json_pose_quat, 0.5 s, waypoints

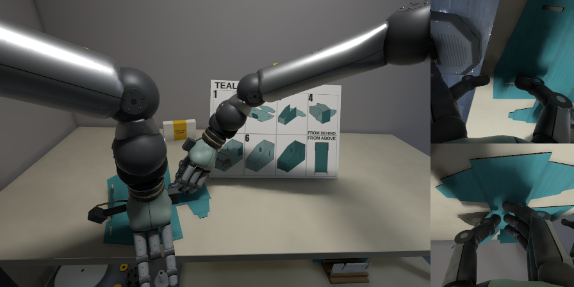R 557 94 32, -2 58 -82, -100 -4 0, 3, tips 0 -11 145, 23 9 147, 0 10 147, -23 10 147. L 429 166 10, 5 0 -100, 100 3 5, 36, tips 0 28 129, 23 -102 130, 0 -26 130, -23 -103 129. Base. Camera 149 141 409, 81 -28 -52, -30 -95 6
{"right": {"position": [0.557, 0.094, 0.032], "rotation": [0.211, -0.689, 0.659, 0.217], "gripper": 0.003, "thumb": [0.000, -0.011, 0.145], "index": [0.023, 0.009, 0.147], "middle": [0.000, 0.010, 0.147], "ring": [-0.023, 0.010, 0.147]}, "left": {"position": [0.429, 0.166, 0.010], "rotation": [0.017, 0.695, 0.719, 0.019], "gripper": 0.036, "thumb": [0.000, 0.028, 0.129], "index": [0.023, -0.102, 0.130], "middle": [0.000, -0.026, 0.130], "ring": [-0.023, -0.103, 0.129]}, "base": [0.000, 0.000, 0.000]}

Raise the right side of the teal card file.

{"right": {"position": [0.556, 0.094, 0.022], "index": [0.023, 0.017, 0.151], "middle": [0.000, 0.009, 0.147], "ring": [-0.023, 0.009, 0.147]}, "left": {"position": [0.432, 0.166, 0.004], "thumb": [0.000, 0.027, 0.128], "index": [0.023, -0.104, 0.128], "middle": [0.000, -0.027, 0.130], "ring": [-0.023, -0.102, 0.129]}}
